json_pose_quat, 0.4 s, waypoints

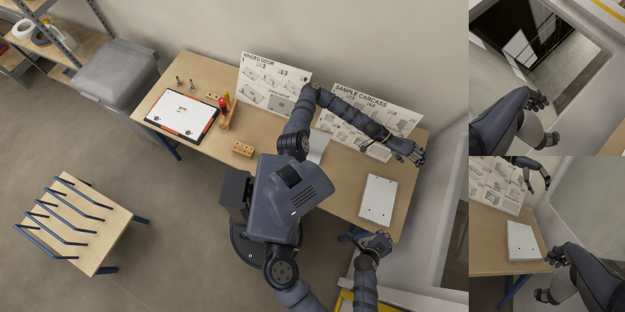R 461 -30 128, 10 23 -97, 74 63 23, 57, tips 15 11 125, 21 83 125, 4 83 125, -13 83 122, -28 86 109. L 586 306 231, 68 -30 -67, -51 47 -72, 56, tips 15 -11 124, 21 -83 125, 4 -83 126, -13 -83 122, -28 -85 109. Base. Camera 17 -202 1282, -18 37 -91, 98 19 -11
{"right": {"position": [0.461, -0.030, 0.128], "rotation": [0.002, -0.410, -0.903, -0.126], "gripper": 0.057, "thumb": [0.015, 0.011, 0.125], "index": [0.021, 0.083, 0.125], "middle": [0.004, 0.083, 0.125], "ring": [-0.013, 0.083, 0.122], "little": [-0.028, 0.086, 0.109]}, "left": {"position": [0.586, 0.306, 0.231], "rotation": [0.257, -0.407, 0.818, -0.313], "gripper": 0.056, "thumb": [0.015, -0.011, 0.124], "index": [0.021, -0.083, 0.125], "middle": [0.004, -0.083, 0.126], "ring": [-0.013, -0.083, 0.122], "little": [-0.028, -0.085, 0.109]}, "base": [0.000, 0.000, 0.000]}

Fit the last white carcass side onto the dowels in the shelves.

{"right": {"position": [0.472, 0.087, 0.063], "rotation": [-0.076, -0.319, -0.919, -0.218], "little": [-0.028, 0.085, 0.109]}, "left": {"position": [0.545, 0.311, 0.084], "rotation": [0.092, -0.280, 0.926, -0.235]}}
